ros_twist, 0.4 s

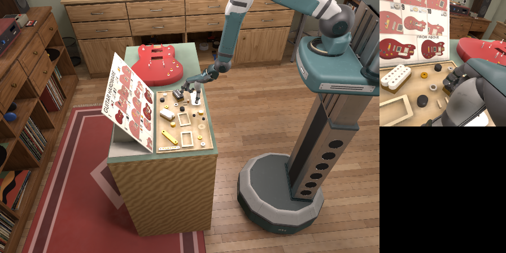R 612 17 934, 24 38 -89, 84 -54 0, 57, tips 15 -2 124, 15 95 125, 6 44 74. Base. Camera 470 973 1728, 10 -69 -72, -99 -12 -2

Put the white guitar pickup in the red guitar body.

twist: {linear: {x: 0.170, y: 0.140, z: -0.010}, angular: {x: 0.19, y: -0.14, z: 0.04}}
gripper: {position: 0.057}
thumb: {thumb_x: 0.000, thumb_y: 0.000, thumb_z: 0.000}
index: {index_x: 0.000, index_y: 0.000, index_z: 0.000}
middle: {middle_x: 0.000, middle_y: 0.000, middle_z: 0.000}
cmd_vel: {linear: {x: 0.000, y: 0.000}, angular: {z: 0.000}}
